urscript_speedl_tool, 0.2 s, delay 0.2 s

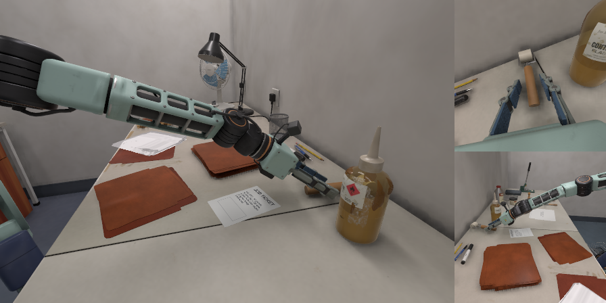R 226 303 474, 82 58 4, 5 0 -100, 49. Camera 330, -2 39 92, 100 5 0

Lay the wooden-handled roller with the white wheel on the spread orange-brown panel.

speedl(in_tool([0.000, 0.000, 0.000, 0.00, 0.00, 0.00]), a=5)
rq_move(255)
